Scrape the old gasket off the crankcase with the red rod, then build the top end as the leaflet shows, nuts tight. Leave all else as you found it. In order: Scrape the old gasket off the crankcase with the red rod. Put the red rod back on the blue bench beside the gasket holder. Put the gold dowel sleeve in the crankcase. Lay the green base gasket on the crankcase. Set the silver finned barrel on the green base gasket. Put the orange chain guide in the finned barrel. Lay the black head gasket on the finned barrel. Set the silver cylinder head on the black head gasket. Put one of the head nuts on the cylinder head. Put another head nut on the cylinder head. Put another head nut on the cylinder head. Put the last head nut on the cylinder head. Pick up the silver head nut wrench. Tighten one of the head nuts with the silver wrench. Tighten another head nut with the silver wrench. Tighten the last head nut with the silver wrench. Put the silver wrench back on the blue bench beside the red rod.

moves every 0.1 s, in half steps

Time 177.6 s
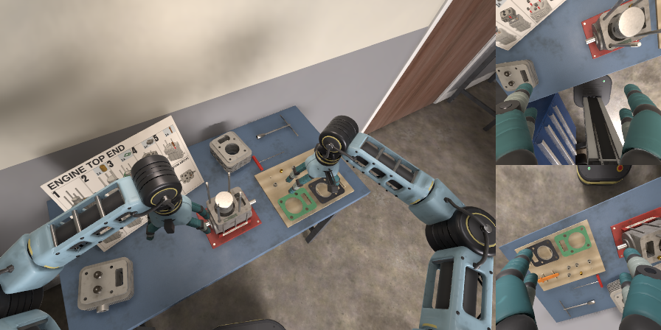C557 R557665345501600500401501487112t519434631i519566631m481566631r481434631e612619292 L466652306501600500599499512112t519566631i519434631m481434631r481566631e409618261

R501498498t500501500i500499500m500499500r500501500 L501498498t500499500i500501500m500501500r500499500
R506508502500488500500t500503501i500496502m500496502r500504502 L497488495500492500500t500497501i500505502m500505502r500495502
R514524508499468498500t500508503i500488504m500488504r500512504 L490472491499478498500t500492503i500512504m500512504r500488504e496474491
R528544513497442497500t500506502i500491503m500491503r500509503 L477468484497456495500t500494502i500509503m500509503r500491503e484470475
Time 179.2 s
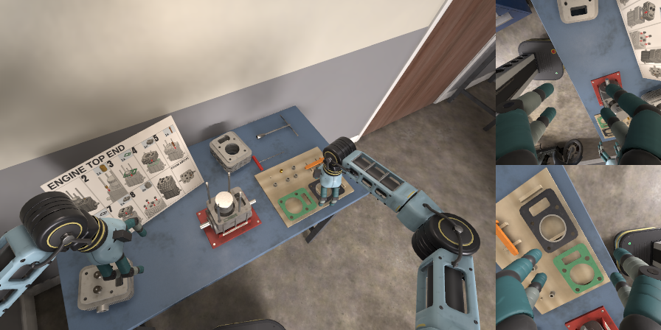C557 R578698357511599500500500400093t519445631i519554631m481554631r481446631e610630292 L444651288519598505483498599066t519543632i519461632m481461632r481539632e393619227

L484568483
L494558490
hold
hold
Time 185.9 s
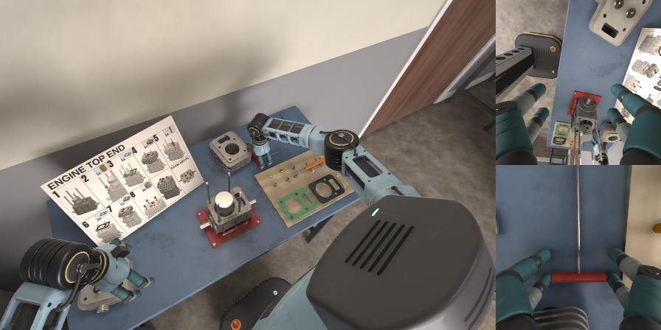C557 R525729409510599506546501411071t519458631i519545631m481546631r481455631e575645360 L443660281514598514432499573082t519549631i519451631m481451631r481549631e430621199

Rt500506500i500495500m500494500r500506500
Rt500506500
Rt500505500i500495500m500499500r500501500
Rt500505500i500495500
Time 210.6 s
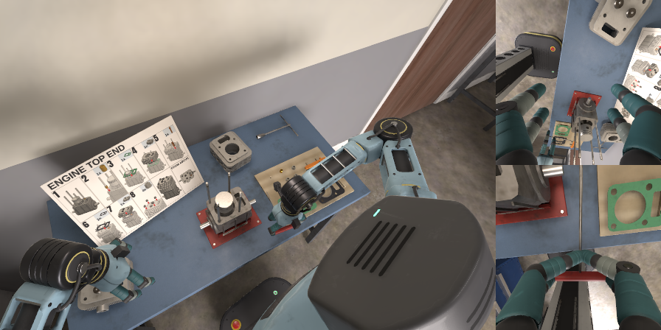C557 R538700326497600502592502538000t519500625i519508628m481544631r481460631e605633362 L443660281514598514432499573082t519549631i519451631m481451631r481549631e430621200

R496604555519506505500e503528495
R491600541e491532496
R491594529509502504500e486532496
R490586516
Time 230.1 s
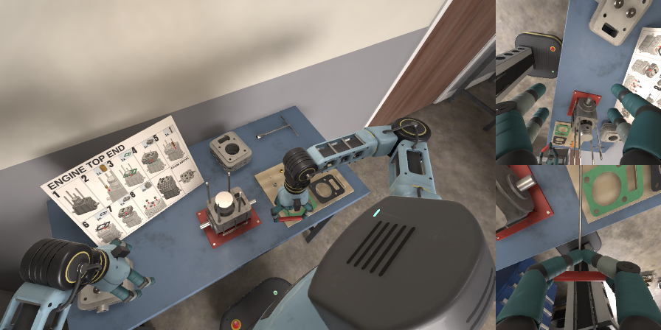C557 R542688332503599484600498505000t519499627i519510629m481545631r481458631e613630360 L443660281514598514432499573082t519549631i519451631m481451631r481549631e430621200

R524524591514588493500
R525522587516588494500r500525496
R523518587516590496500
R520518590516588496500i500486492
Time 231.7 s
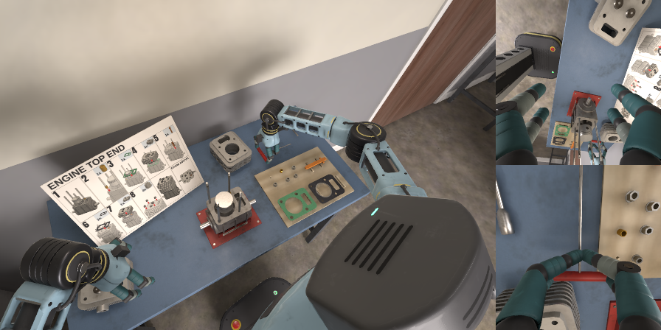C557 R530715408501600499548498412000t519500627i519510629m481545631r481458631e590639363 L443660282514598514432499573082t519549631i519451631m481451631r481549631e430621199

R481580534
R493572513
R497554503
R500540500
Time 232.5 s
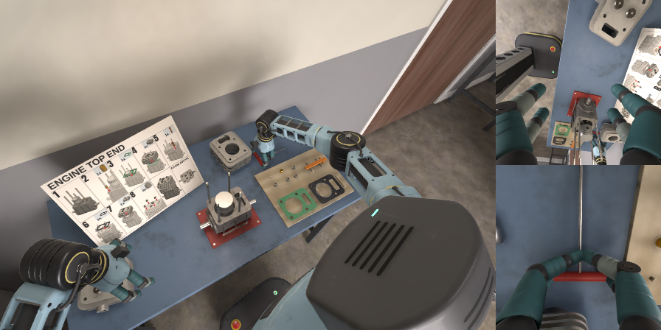C557 R528729411501600501549500413000t519500627i519510629m481545631r481458631e579646360 L443660281514598514432499573082t519549631i519451631m481451631r481549631e430621199

hold
Rt500505498i500486493r500524497
Rt500492503i500498499m500481499r500516499
R502500499t500468507i500522504m500496501r500501501
Rt500456505i500540502m500506500r500491500
Rt500457501i500540502m500507500r500489500
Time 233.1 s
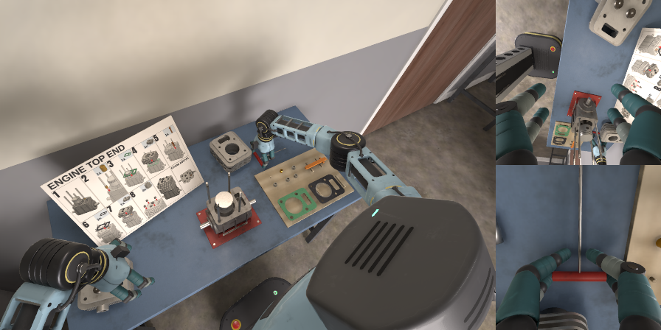C557 R528729411501600501549501413032t519476633i519524632m481546631r481456632e579646360 L443660281514598514432499573082t519549631i519451631m481451631r481549631e430621200

Rt500468497m500508500r500489499
Rt499480496m500505499r500494499
Rt500494499m500502500r500498500
R502492499t500501500r500501500
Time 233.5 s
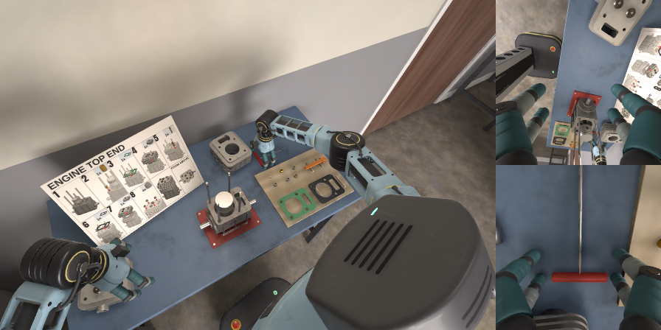C557 R528729411501600501549500413091t518444630i519551631m481553631r481447631e579646360 L443660282514598514432499573082t519549631i519451631m481451631r481549631e430621199

R502470499t500504501m500499500
R504444499
R506432500
R507434498
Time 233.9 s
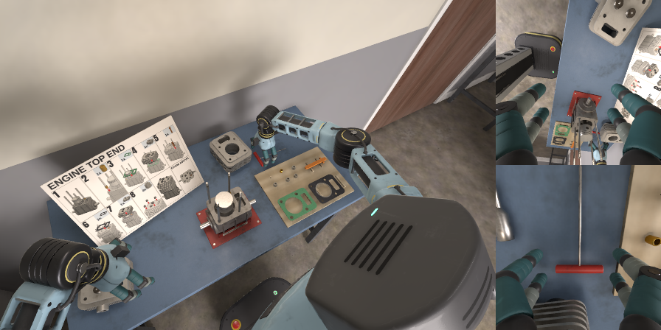C557 R528722411501600501548501413088t519448631i519551631m481552631r481448631e583643362 L443660281514598514432499573082t519549631i519451631m481451631r481549631e430621199

R507454498
hold
hold
hold
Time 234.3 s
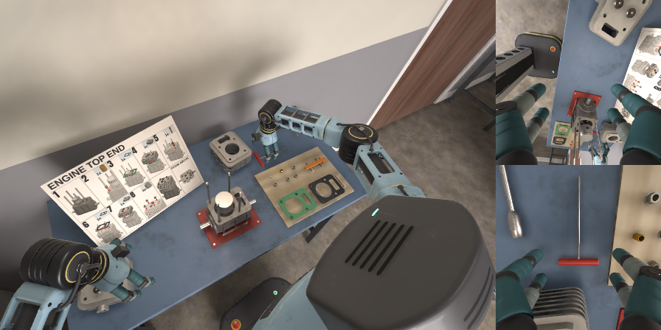C557 R529717411501600501549501413088t519448631i519552631m481552631r481448631e585641363 L443660281514598514432499573082t519549631i519451631m481451631r481549631e430621199

hold
R516490488500478500500t500506500i500496500m500494500r500505500
R532480473499452502500t500512500i500490500m500489500r500511500
R554466458498420501500t500513500i500489500m500487500r500512500e584470503
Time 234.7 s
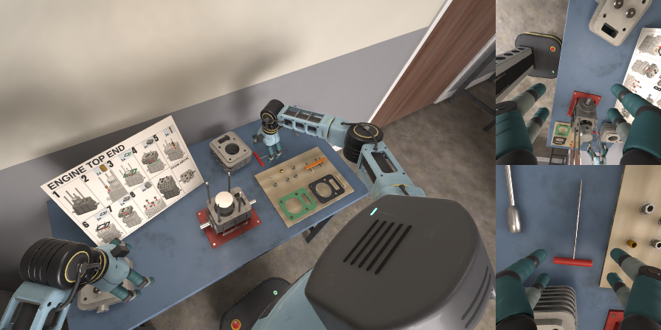C557 R531715409500600501561501421075t519455631i519547631m481546631r481454631e589640363 L443660282514598514432499573082t519549631i519451631m481451631r481549631e430621199

R567458447498400501500t500513500i500489500m500488500r500512500e598466499
R561464450498386501500t500506500i500489500m500489500r500512500
R542478457498380499500t500505500i500490500m500495500r500505500
R523492469498378499500t500505500i500495500m500495500r500505500
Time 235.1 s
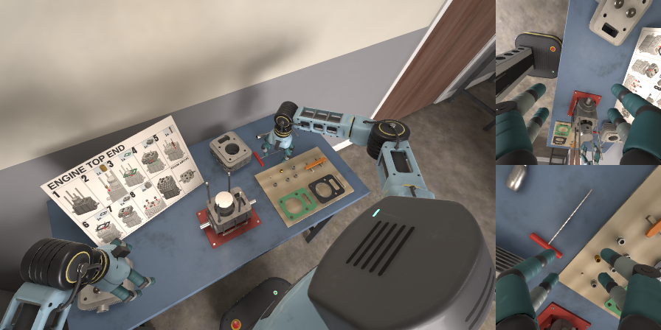C557 R540710401499600501596501473054t519464631i519535631m481535631r481465631e603635362 L444660281514598514432499573082t519549631i519451631m481451631r481549631e430621199

R510502476498378499500t500505500i500495500m500496500r500505500
R506504477498378499500t500502500r500504500
R508506477498378499500t500506499i500489498m500489498r500511498
R507504479498378499500t500503499i500496499m500496499r500504499
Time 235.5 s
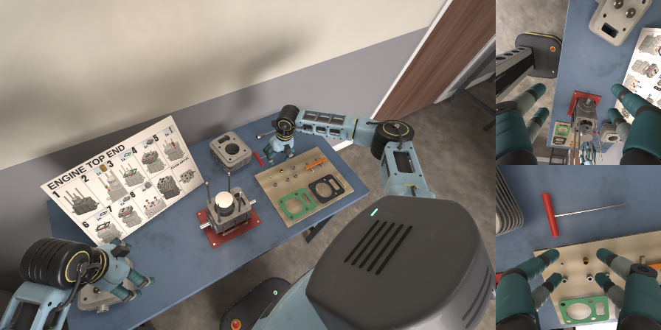C557 R541711397500600500591500542043t519470631i519529631m481529630r481471631e606635362 L443660282514598514432499573082t519549631i519451631m481451631r481549631e430621200

R507506481500378500500t500508499i500489498m500489498r500511498
R505504481500378500500t500500501i500502501m500502501r500498501
R505504481500378500500i500501501m500501501r500499501
R505504481500380500500t500498501i500504501m500504501r500496501
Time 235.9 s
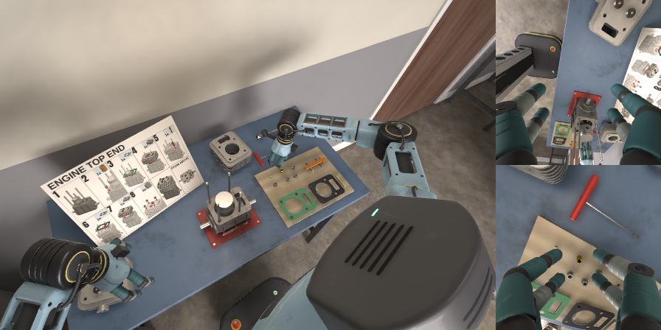C557 R542711394500600500542500591039t519472631i519527631m481527631r481473631e608635361 L443660282514598514432499573082t519549631i519451631m481451631r481549631e430621200

R505506481500386500500e504496499
R503504482500404500500r500499500e502492501
R502502486500426500500
R500500492498456499500
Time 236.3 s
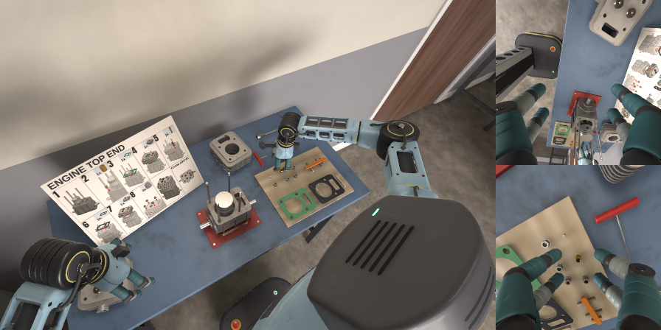C557 R543712392500600500491500600040t519472631i519528631m481528631r481472631e609634361 L443660281514598514432499573082t519549631i519451631m481451631r481549631e430621200

R502500494498478499500
hold
hold
hold
R502522499t500505500i500495500m500496500r500505500
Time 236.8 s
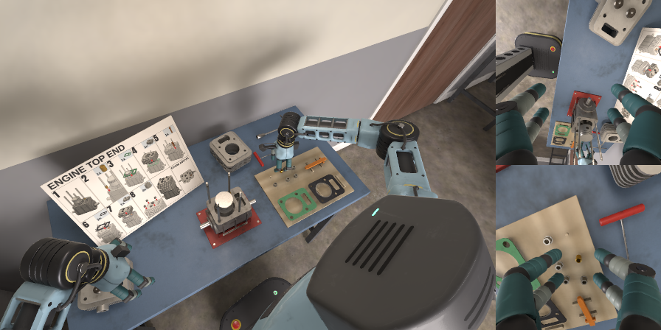C557 R543712392500600499485501599040t519472631i519528631m481528631r481472631e609634361 L443660281514598514432499573082t519549631i519451631m481451631r481549631e430621200

R504546499t500503499i500495499r500505499
R504560499t500504500i500496500r500504500
R504560499t500504500i500496500m500496500r500504500
R502554499501500502500t500503500i500496500m500496500r500504500
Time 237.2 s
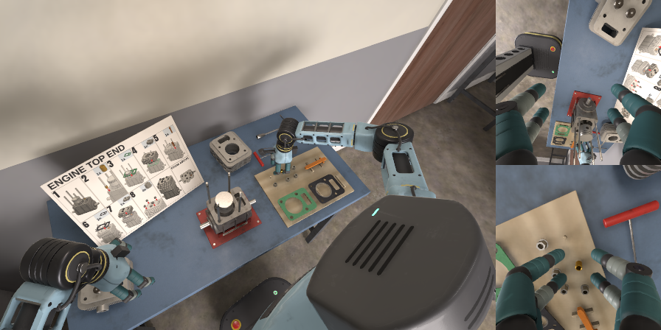C557 R543720392501600499485501599031t519476631i519524631m481524631r481476631e607637361 L443660282514598514432499573082t519549631i519451631m481451631r481549631e430621200

R501544498t500508498i500487497m500487497r500513497
R500528500t500503499i500496499m500496499r500503499
Rt500508498i500489497m500489497r500511497
Rt500497502i500505502m500505502r500495502
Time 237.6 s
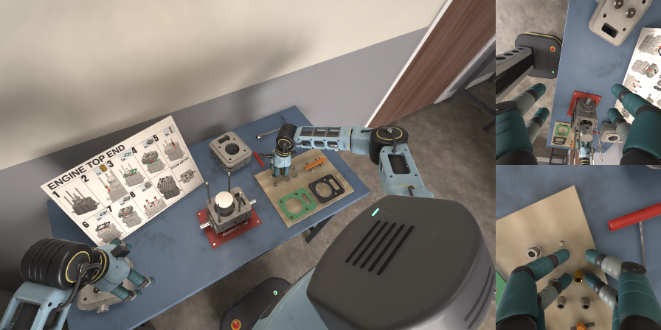C557 R543726392500600499485501599018t519482630i519516629m481516629r481484629e606639361 L443660281514598514432499573082t519549631i519451631m481451631r481549631e430621200

Rm500505502
Ri500507502
Rt500498500
R501500498
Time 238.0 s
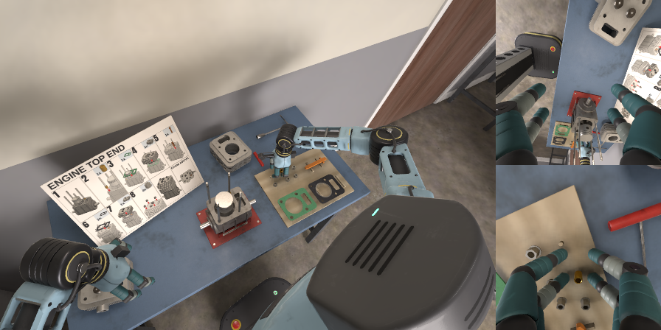C557 R543727392500600499485500599026t519479631i519521631m481521631r481479631e606639361 L443660281514598514432499573082t519549631i519451631m481451631r481549631e430621200

R501500496
R501500496501500498500
R501500496
hold
hold
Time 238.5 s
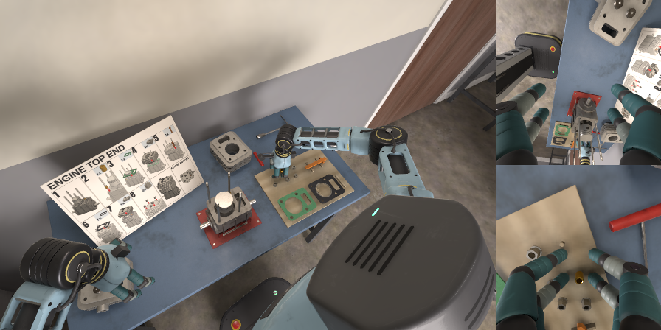C557 R543727391500600500485500599026t519479631i519521631m481521631r481479631e606639361 L443660281514598514432499573082t519549631i519451631m481451631r481549631e430621200

hold
Rt500505500i500495500m500495500r500505500
hold
Ri500495500m500495500r500505500
Rt500505500i500495500m500495500r500505500
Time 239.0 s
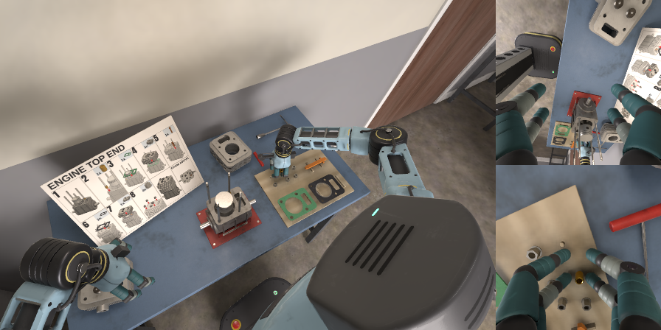C557 R543727391501600500485500599017t519483631i519517631m481517631r481483631e606639361 L443660281514598514432499573082t519549631i519451631m481451631r481549631e430621200

Rt500505500i500495500m500495500r500505500
Rt500505500i500495500m500495500r500505500
Rt500505500i500495500m500495500r500505500
Rt500505500i500495500m500499500r500501500
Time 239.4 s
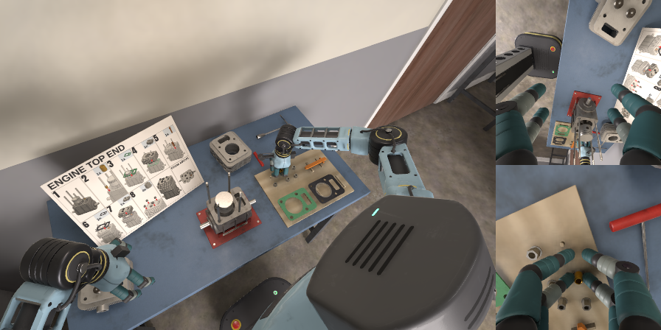C557 R543727391501600500485500599007t519489631i519511631m481513632r481487632e606639361 L443660281514598514432499573082t519549631i519451631m481451631r481549631e430621200

Rt500505500i500495500
Rt500505500i500495500m500500499
Rt500501499i500498499m500496498r500504498
Rt500503498i500494497m500491497r500509497
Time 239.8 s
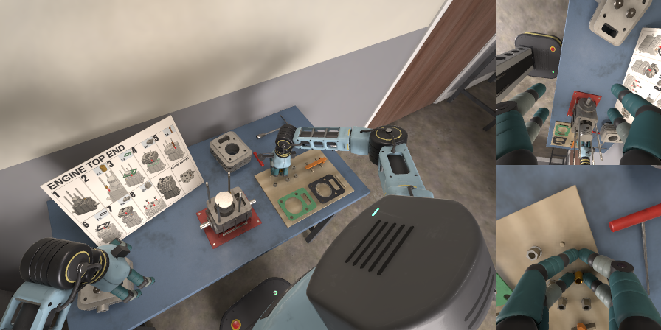C557 R543727391501600500485500599000t519493631i519507631m481513631r481487632e606639361 L443660281514598514432499573082t519549631i519451631m481451631r481549631e430621200

Rt500504497i500491495m500488495r500512495
Rm500488496
Rt500504498
Rm500489496
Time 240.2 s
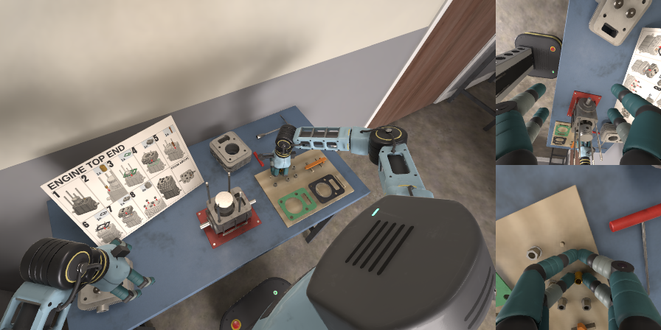C557 R543727391501600500485500599000t519494630i519506630m481512631r481489631e606639361 L443660281514598514432499573082t519549631i519451631m481451631r481549631e430621200

Ri500493497
R502496499
R502476499
R502450501
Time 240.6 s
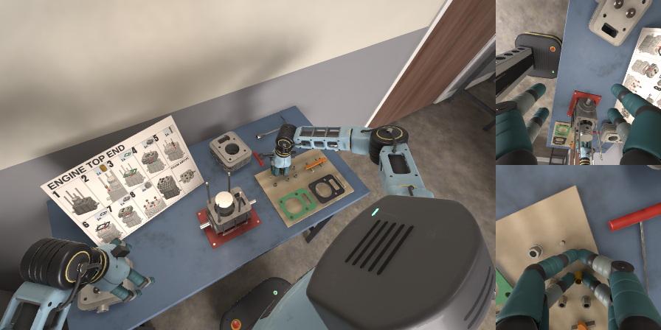C557 R543725391500600500485500599000t519494630i519506630m481512631r481489631e606639361 L443660282514598514432499573082t519549631i519451631m481451631r481549631e430621200

R495412495500496500500
R489384487500492500500
R474372466500478500500
R460372446500466500500
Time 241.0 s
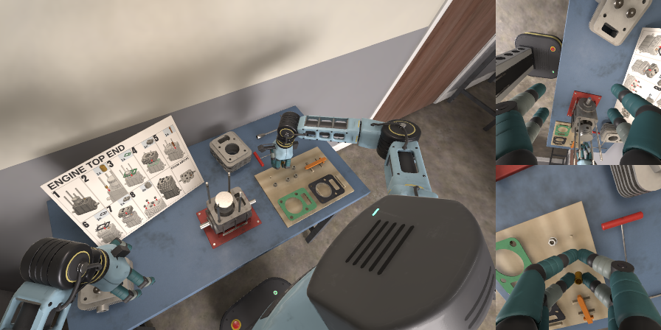C557 R540707389500600500478500598000t519494630i519506630m481512631r481489631e610633361 L443660281514598514432499573082t519549631i519451631m481451631r481549631e430621200

R446378428498456499500
R441382418498450499500
R437384417498448499500e461460515
R437384417499446498500
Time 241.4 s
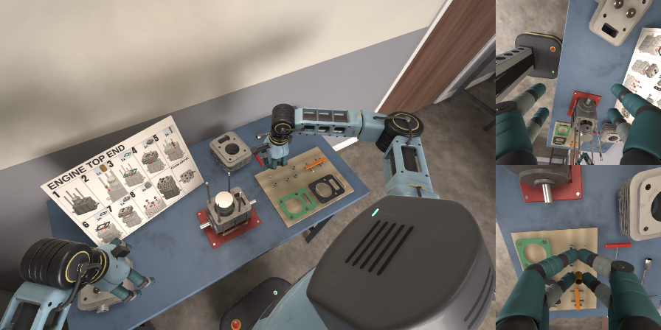C557 R531687376500600500452500588000t519494630i519506630m481512631r481489631e607628362 L443660281514598514432499573082t519549631i519451631m481451631r481549631e430621200

R434384419499446498500
R433384416498446499500
R430384412498446499500
R429386407498448499500
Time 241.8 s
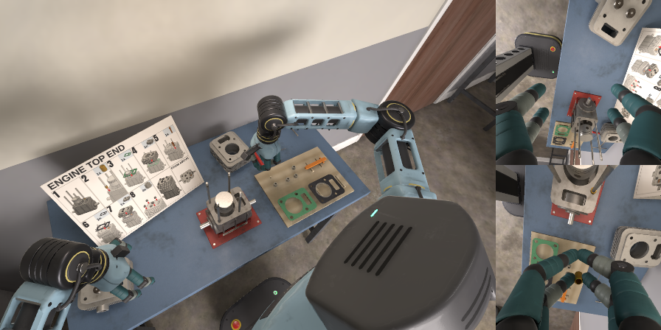C557 R520668363500600500428500569000t519494630i519506630m481512631r481489631e597621364 L443660281514598514432499573082t519549631i519451631m481451631r481549631e430621200

R422400401498454499500
R414422393500462500500
R407458387500474500500
R407490383
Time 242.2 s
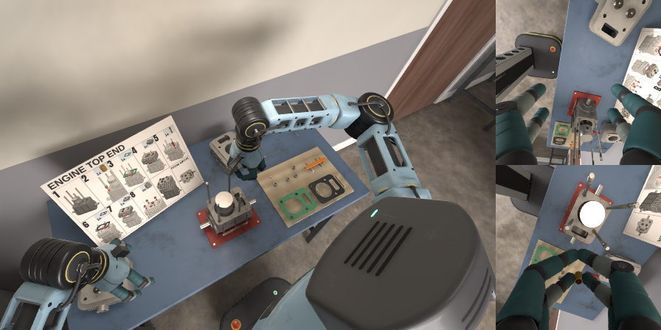C557 R505657345501600501415500553000t519494630i519506630m481512631r481489631e580615364 L443660281514598514432499573082t519549631i519451631m481451631r481549631e430621200

R409512383
R411522388498498501500
R421522405e404498465
R437516426
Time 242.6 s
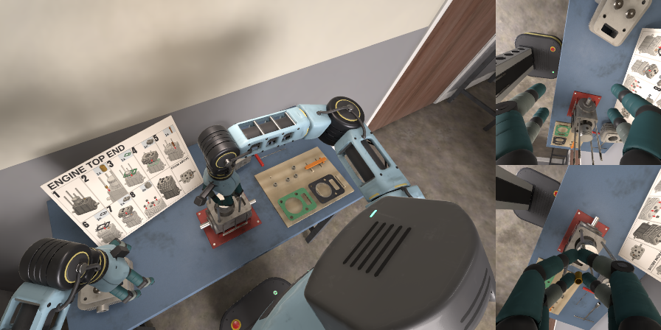C557 R491660328502600500415501552000t519494630i519506630m481512631r481489631e562614359 L443660281514598514432499573082t519549631i519451631m481451631r481549631e430621200

R461510453
hold
hold
hold
